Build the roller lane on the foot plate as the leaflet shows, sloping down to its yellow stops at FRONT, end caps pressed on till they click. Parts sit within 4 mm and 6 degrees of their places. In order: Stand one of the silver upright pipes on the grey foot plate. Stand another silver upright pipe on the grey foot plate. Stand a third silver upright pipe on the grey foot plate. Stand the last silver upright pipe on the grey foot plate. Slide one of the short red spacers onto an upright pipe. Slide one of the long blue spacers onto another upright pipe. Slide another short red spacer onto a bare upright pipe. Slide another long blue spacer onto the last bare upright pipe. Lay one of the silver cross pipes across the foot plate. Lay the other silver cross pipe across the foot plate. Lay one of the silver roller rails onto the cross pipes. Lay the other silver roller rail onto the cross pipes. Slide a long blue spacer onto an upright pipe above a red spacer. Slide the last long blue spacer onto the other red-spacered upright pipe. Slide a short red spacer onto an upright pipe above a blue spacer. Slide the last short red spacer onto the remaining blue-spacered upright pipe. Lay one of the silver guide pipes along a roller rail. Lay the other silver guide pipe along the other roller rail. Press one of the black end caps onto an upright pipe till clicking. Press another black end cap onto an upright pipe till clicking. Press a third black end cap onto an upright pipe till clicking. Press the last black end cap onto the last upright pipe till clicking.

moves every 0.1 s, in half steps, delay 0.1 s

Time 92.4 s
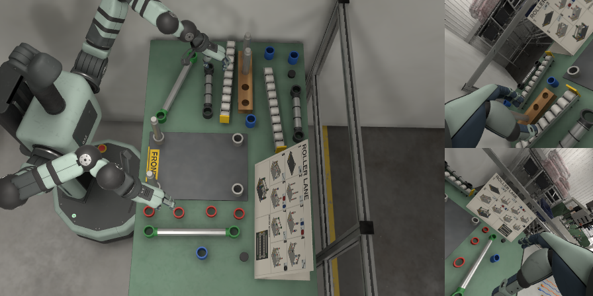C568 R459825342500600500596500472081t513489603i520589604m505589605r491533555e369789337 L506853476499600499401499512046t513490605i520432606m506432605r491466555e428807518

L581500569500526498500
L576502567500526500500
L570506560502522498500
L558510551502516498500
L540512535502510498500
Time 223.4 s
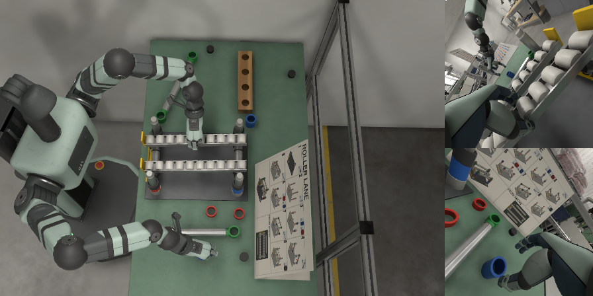C568 R491890317500600500598500481056t513505605i520573606m505574606r491534555e404814303 L483878412508600499503501600030t513483605i520440605m505440605r492464547e430793437

L496508502
L496508500
L498508500
L498508500
L498508502
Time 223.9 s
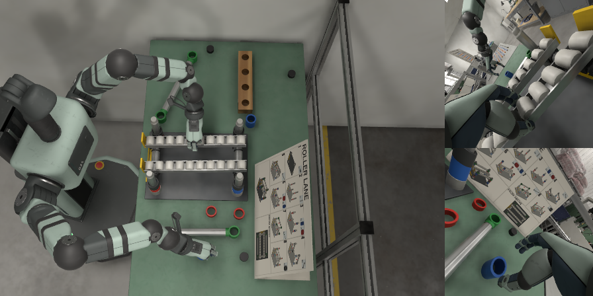C568 R491890317500600500598500481056t513505605i520573606m505574606r491534555e404814303 L482881412508600499503501600030t513483605i520440605m505440605r492464547e431794437

L498508502
L498508502
L498506502
hold
hold
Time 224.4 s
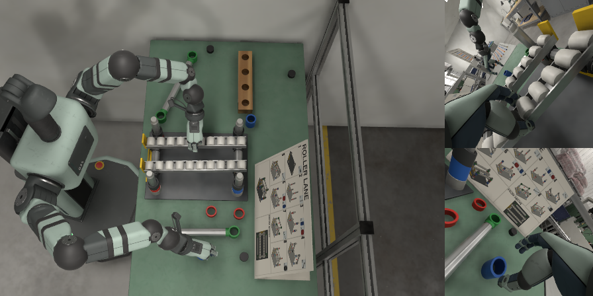C568 R491890317500600500598499481056t513505605i520573606m505574606r491534555e404814303 L483883412508600499503501600030t513483604i520440605m505440605r492464547e432795437

hold
hold
hold
hold
hold
hold
hold
hold
hold
hold
hold
hold
Lt501474492
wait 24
R496504502
R496512502e507514495
R496526502 L498502500
R496538504
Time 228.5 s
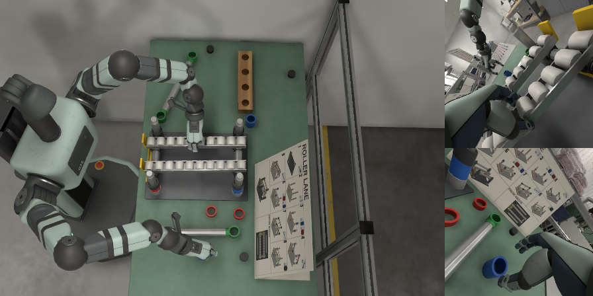C568 R490892317500600500598500481056t513505605i520573606m505574606r491534555e405816302 L483883412508600499503501600030t512483604i520440605m505440605r492464547e432795437

R496540504
R494540503500500502500
R496528500
R498518498
hold
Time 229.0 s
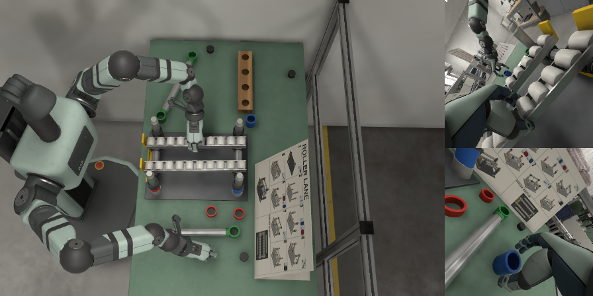C568 R490902318499600500598501481056t513505605i520573606m505574606r491534555e407820302 L483883412508600499503501600030t512483604i520440605m505440605r492464547e432795437

hold
R498498502
hold
hold
hold
hold
Lt503474492m500514495
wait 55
L498498500
hold
hold
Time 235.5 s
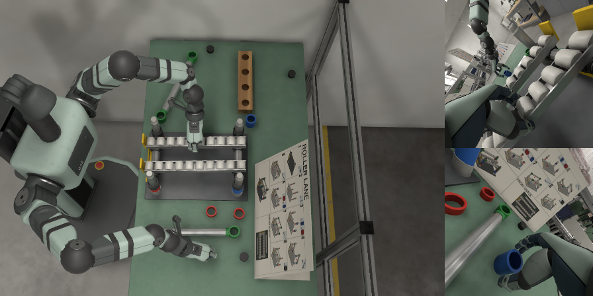C568 R490903318499600500598500481056t513505605i520573606m505574606r491534555e407820302 L483883412508600499503501600030t513483604i520440605m506440605r492464547e432795437

hold
L498498500
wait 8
Rt500501500i500498500m500497500 Lt501484496i499509498m499509497
Rt500505500i500495500m500494500 Lt500497500i500502500m500502500
Rt500508500i500492500m500491500 Lt500501500i500499500m500499500
Rt500510500i500490500m500489500
Rt500510500i500489500m500488500 Li500499500m500499500
Rt500510500i500488500m500488500 Lt500500499i500499500m500499500
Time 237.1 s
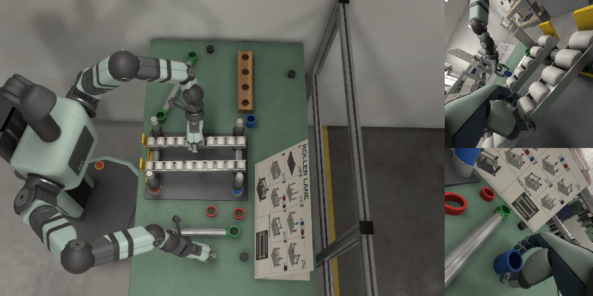C568 R490902318499600500598500481039t513513605i520564606m505564606r491534555e407820302 L483883412508600499503501600034t513485605i520438606m505438605r492464547e432795437

Rt500501500m500496500 Lt500503500i500496500m500496500
Rt500505499i500499499m500498498 Lt500507500i500492500m500492500r500501503
Rt501512497i499498498m500497497r500500498 Lt500509500i500490500m500490500r500502505
Rt501518496i499497498m500495497 Lt500508500i500491500m500491500r500502507
Rt501516497i499494499r500500498
